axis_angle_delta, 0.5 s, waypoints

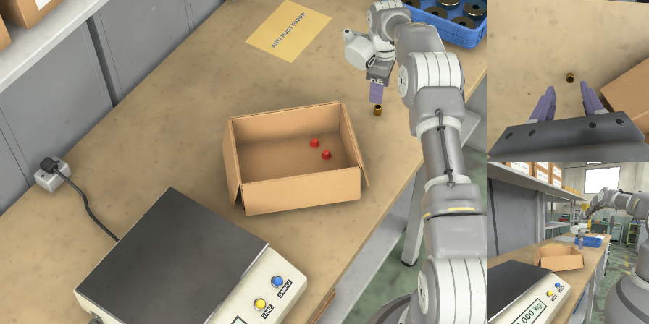R 693 -74 77, 0 0 -100, -85 52 0, 48. Camera -464 341 1389, 61 -4 -79, -16 -98 -7

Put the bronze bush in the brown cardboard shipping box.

position: -0.3 0.5 -6.0; rotation: 0.27 -0.93 0.23 0.1
